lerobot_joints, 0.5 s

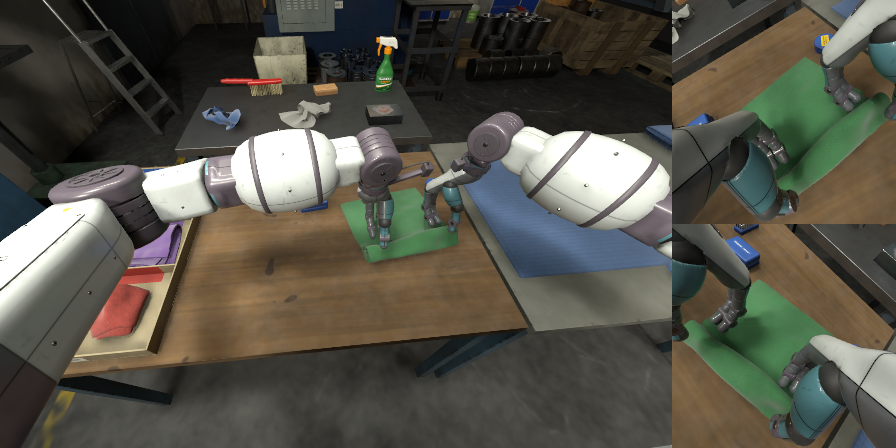R joints 73 62 -53 106 73 -85 19, 620 -342 872, -48 -9 -87, 82 31 -48, 44, tips 21 26 153, 30 91 155, 6 90 154. L joints 97 16 -86 101 65 -87 85, 593 -165 871, -48 -8 -87, -88 3 48, 44, tips 21 -26 153, 30 -90 155, 6 -90 155. Torso joints 454. Base. Head -6 50. Camera 206 -7 1407, 63 -6 -77, -10 -100 0
{"right_j1.pos": 73.3, "right_j2.pos": 61.9, "right_j3.pos": -52.9, "right_j4.pos": 106.2, "right_j5.pos": 73.4, "right_j6.pos": -84.5, "right_j7.pos": 19.2, "right_grip.pos": 37, "right_thumb_x.pos": 21.2, "right_thumb_y.pos": 25.8, "right_thumb_z.pos": 152.9, "right_index_x.pos": 30.0, "right_index_y.pos": 90.5, "right_index_z.pos": 154.7, "right_middle_x.pos": 6.1, "right_middle_y.pos": 90.5, "right_middle_z.pos": 154.5, "left_j1.pos": 97.3, "left_j2.pos": 16.4, "left_j3.pos": -85.7, "left_j4.pos": 100.9, "left_j5.pos": 65.0, "left_j6.pos": -86.7, "left_j7.pos": 85.0, "left_grip.pos": 37, "left_thumb_x.pos": 21.3, "left_thumb_y.pos": -25.7, "left_thumb_z.pos": 153.2, "left_index_x.pos": 30.0, "left_index_y.pos": -90.1, "left_index_z.pos": 155.0, "left_middle_x.pos": 5.8, "left_middle_y.pos": -90.4, "left_middle_z.pos": 154.8, "t1.pos": 454.5, "forward.pos": 0.0, "left.pos": 0.0, "turn_left.pos": 0.0, "pan.pos": -5.7, "tilt.pos": 50.5}

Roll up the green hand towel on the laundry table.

{"right_j1.pos": 62.8, "right_j2.pos": 73.1, "right_j3.pos": -49.5, "right_j4.pos": 119.2, "right_j5.pos": 62.6, "right_j6.pos": -60.9, "right_j7.pos": 25.4, "right_grip.pos": 41, "right_thumb_x.pos": 21.2, "right_thumb_y.pos": 23.9, "right_thumb_z.pos": 152.9, "right_index_x.pos": 30.0, "right_index_y.pos": 91.8, "right_index_z.pos": 154.7, "right_middle_x.pos": 6.1, "right_middle_y.pos": 92.7, "right_middle_z.pos": 154.5, "left_j1.pos": 100.0, "left_j2.pos": 15.3, "left_j3.pos": -93.5, "left_j4.pos": 111.7, "left_j5.pos": 45.2, "left_j6.pos": -90.5, "left_j7.pos": 97.1, "left_grip.pos": 41, "left_thumb_x.pos": 21.3, "left_thumb_y.pos": -24.1, "left_thumb_z.pos": 153.2, "left_index_x.pos": 30.0, "left_index_y.pos": -91.6, "left_index_z.pos": 155.0, "left_middle_x.pos": 5.8, "left_middle_y.pos": -92.0, "left_middle_z.pos": 154.8, "t1.pos": 454.6, "forward.pos": -0.1, "left.pos": 0.0, "turn_left.pos": 0.0, "pan.pos": -5.7, "tilt.pos": 50.4}
